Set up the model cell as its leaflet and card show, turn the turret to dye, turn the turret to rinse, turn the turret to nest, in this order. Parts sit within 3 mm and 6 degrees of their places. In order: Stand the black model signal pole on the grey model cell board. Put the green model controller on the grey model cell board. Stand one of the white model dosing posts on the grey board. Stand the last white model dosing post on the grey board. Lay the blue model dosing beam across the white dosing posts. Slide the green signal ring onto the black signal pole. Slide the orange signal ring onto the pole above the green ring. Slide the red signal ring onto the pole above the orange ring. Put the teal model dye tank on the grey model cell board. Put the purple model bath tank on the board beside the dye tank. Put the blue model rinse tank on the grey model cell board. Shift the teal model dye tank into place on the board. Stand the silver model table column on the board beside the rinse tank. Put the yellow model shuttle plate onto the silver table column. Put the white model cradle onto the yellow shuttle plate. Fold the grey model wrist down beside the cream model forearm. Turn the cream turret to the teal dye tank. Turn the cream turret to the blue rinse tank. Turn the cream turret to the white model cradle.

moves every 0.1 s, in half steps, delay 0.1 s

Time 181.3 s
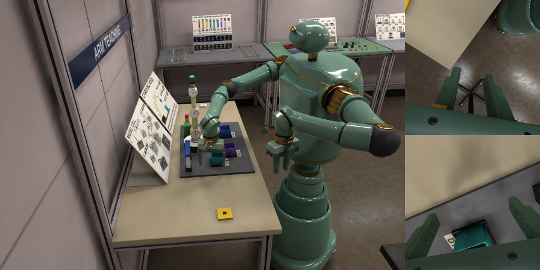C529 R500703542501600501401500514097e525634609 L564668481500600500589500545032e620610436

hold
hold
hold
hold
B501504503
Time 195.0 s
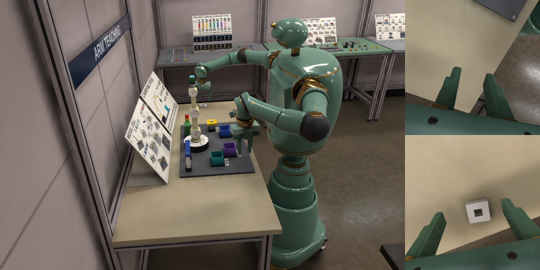C529 R491702735501600500402501518078e559625723 L534668515500600500596500526032e580610460

R497502524501502503503
R498500506502502501500
R498500499502500501495
R500500500500500500500
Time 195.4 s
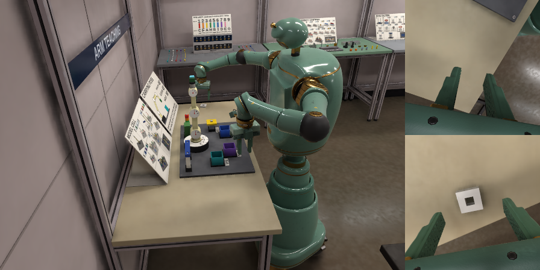C529 R490703740500600500402500520081e557626721 L534668515500600500596500526032e580610460

hold
R501498498
hold
hold
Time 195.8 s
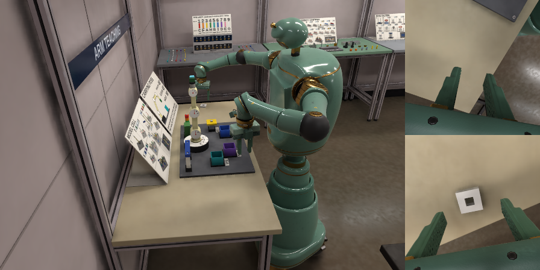C529 R490703740500600500402500520076e556626721 L534668515500600500596500526032e580610460

hold
R502508501
R504518501
R506530502
R508540502500502500500
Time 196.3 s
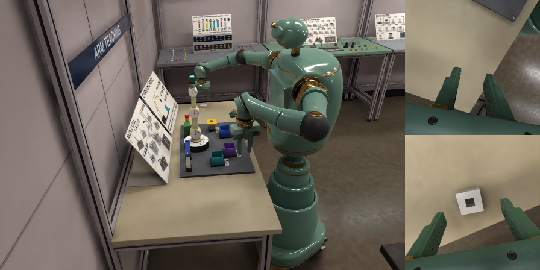C529 R490705740500600500402500520076e556627721 L534668515500600500596500526032e580610460

R506542500
R504534499
R502520501
R500510500
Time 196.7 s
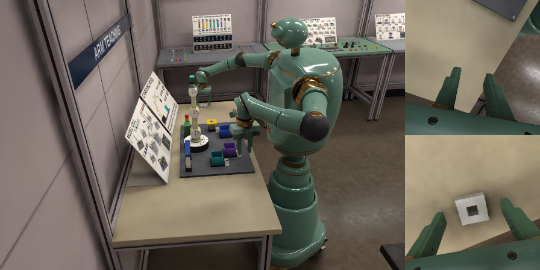C529 R492713740500600500402500521076e555631720 L534668515500600500596500526032e580610460

hold
hold
R500498500500500500460
R500498500500500500460
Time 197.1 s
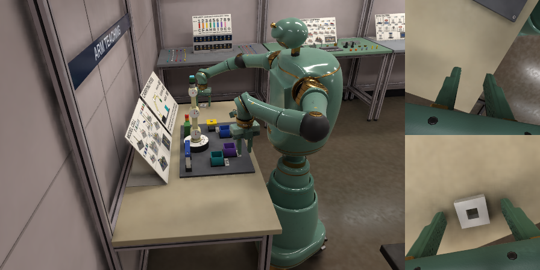C529 R492715740500600500402500521076e555631719 L534668515500600500596500526032e580610460

R500500500500500500463
R502500501
hold
hold
R500500500500500500490
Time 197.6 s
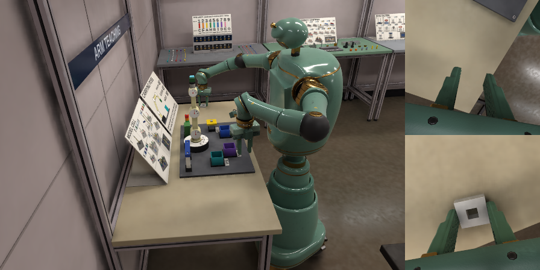C529 R492714740500600500402500521039e555631719 L534668515500600500596500526032e580610460

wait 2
R502490494
R503480484
R507470458500496500500
R512464428500494500500
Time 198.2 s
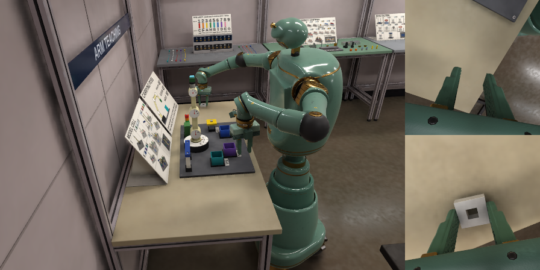C529 R492712737500600500402500520039e556630720 L534668515500600500596500526032e580610460

R516464402500492500500e528470519
R516468388500490500500
R518470382501490498500
R519472378499490497500
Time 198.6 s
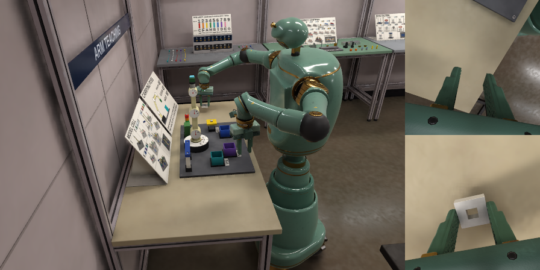C529 R495705716499600501401499514039e562624724 L534668515500600500596500526032e580610460

R519470378498490499500
R519470378498490499500
R517470380499490497500
R517472380499490497500
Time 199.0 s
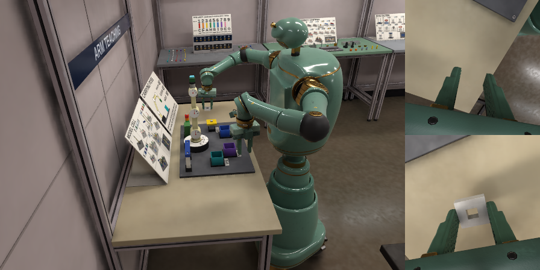C529 R499698689499600501400499506039e560623724 L534668515500600500596500526032e580610460

R518472378498490499500
R518470378500490500500e446492464
R518472384500490500500e442492457
R517474394499492497500e444492453
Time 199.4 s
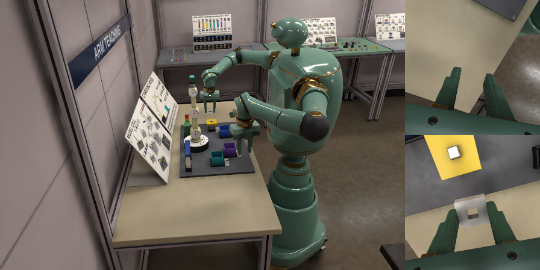C529 R502692663500600501400500499039e550622717 L534668515500600500596500526032e580610460

R513480420498494499500e458496461
R508488448500496500500
R505494477
R502498494498498499500
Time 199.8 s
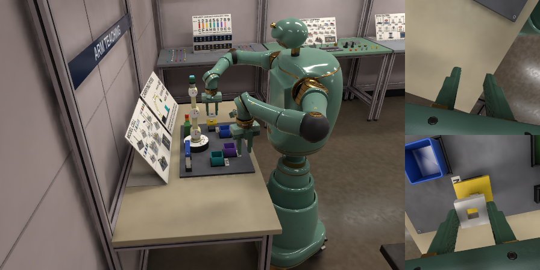C529 R504689647500600501400500495039e541621709 L534668515500600500596500526032e580610460

hold
R502500501
hold
R498504499
R496510501
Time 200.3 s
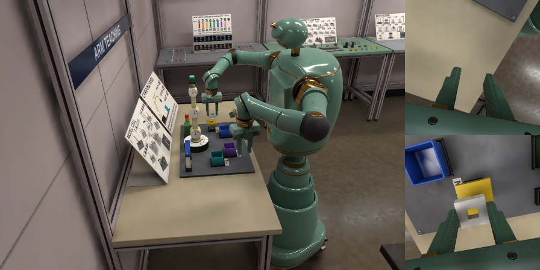C529 R504689647500600500400500494039e540621709 L534668515500600500596500526032e580610460

R494518500497500501500
R494524498
R496526499
R500522500
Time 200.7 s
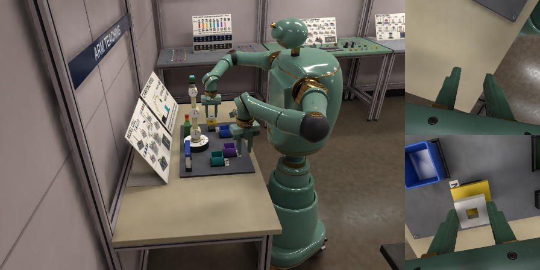C529 R503693647500600499400500494039e540623708 L534668515500600500596500526032e580610460

R500518500
R500516500
R500510500
R500506500
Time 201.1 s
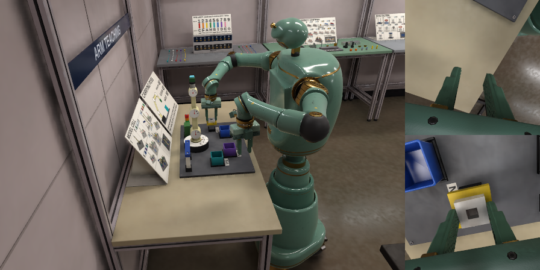C529 R503697647500600499400500494039e540626708 L534668515500600500596500526032e580610460

hold
hold
R500502500
R500500500498500499515
R500498500498500499513
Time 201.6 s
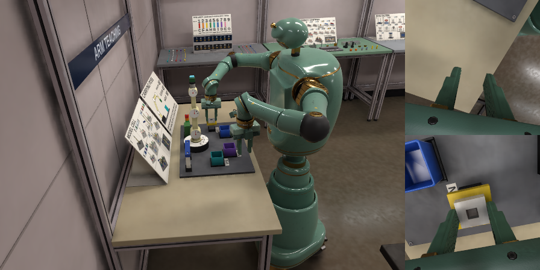C529 R503697647500600499400500494039e540626708 L534668515500600500596500526032e580610460

hold
hold
R502498501
hold
R500496500
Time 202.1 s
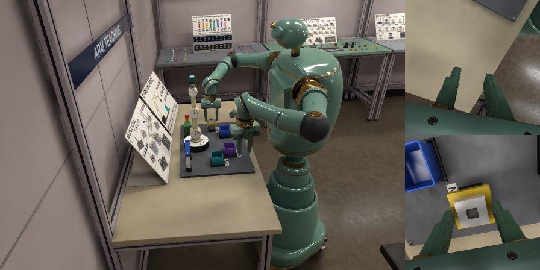C529 R503697647500600498400500494052e540626708 L534668515500600500596500526032e580610460

R500488500500502500500
R499478497496508499500
R495466490488524498500
R491456482479542493500
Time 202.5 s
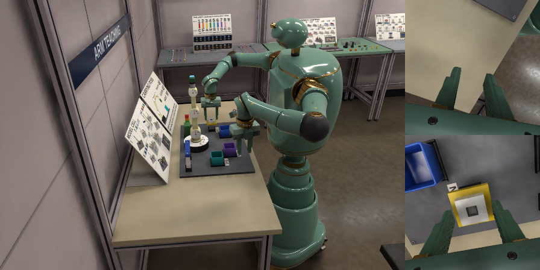C529 R503695647500600497400500497052e540625708 L534668515500600500596500526032e580610460

R488452477474556490500
R486452472469562486500
R486452472468564482500
R484450472467564477500
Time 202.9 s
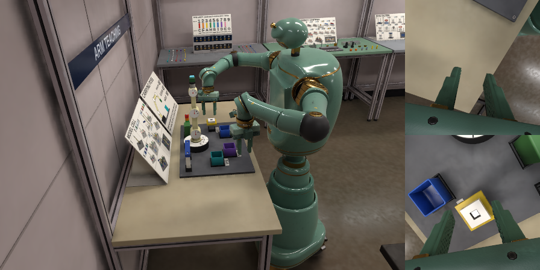C529 R500685642502598478407510535052e543626711 L534668515500600500596500526032e580610460

R484450472468564475500
R486450472467562471500
R486450472467558466500
R483450474468556463504
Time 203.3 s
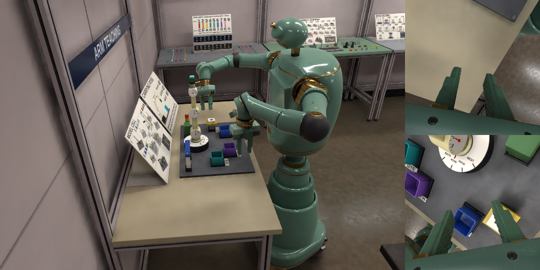C529 R496674636503589454438538568052e545628713 L534668515500600500596500526032e580610460

R483448474469554459500
R485446474470552455500
R485448474469550451500
R485448474470546449505
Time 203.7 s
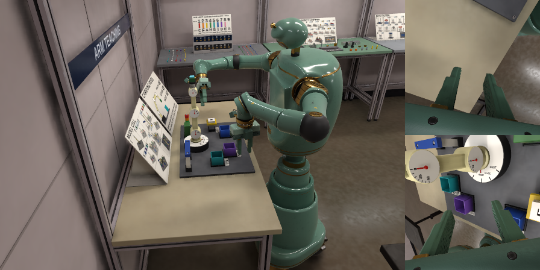C529 R493663630505574433486567573052e545631712 L534668515500600500596500526032e580610460

R485448474469542446500
R485446474469540444500
R484446476471536440500
R484446476469532438500
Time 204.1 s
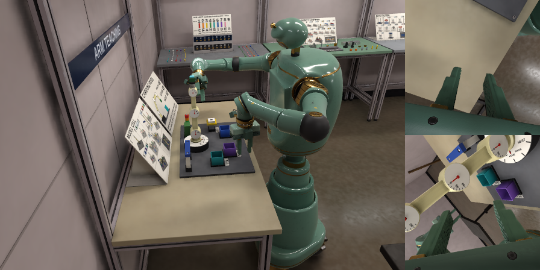C529 R489651624505555416538576552057e544634710 L534668515500600500596500526032e580610460

R484446476469528438500
R484444476470524436503
R484446476470520434500
R484446478471516432495
